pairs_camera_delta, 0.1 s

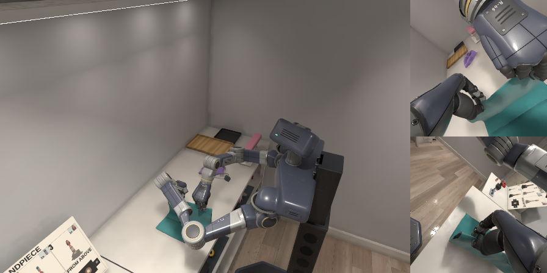R -7 365 1413, 0 84 55, -47 48 -74, 2, tips 15 33 125, 24 51 126, 7 49 126, -10 43 56, -22 42 51. L -127 329 1471, 0 84 54, -47 48 -74, 0, tips 14 -34 124, 24 -49 125, 7 -49 125, -10 -43 56, -22 -42 51. Base. Camera 1179, 2 -86 -51

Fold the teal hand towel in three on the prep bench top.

R: position x=-6 y=+4 z=-15 rotation rx=+1.5 ry=+0.4 rz=-0.6 grip=-2 thumb thumb_x=+2 thumb_y=+16 thumb_z=-5 index index_x=-2 index_y=-6 index_z=-3 middle middle_x=-1 middle_y=-7 middle_z=-4 ring ring_x=+0 ring_y=+0 ring_z=+0 little little_x=+0 little_y=+0 little_z=+1 | L: position x=-8 y=+3 z=-16 rotation rx=+1.5 ry=+0.4 rz=-0.6 grip=-1 thumb thumb_x=+3 thumb_y=-13 thumb_z=-4 index index_x=-2 index_y=+6 index_z=-2 middle middle_x=-1 middle_y=+6 middle_z=-3 ring ring_x=+0 ring_y=+0 ring_z=+0 little little_x=+1 little_y=+1 little_z=+0 | base forward=+0 left=+0 turn_left=+0.0
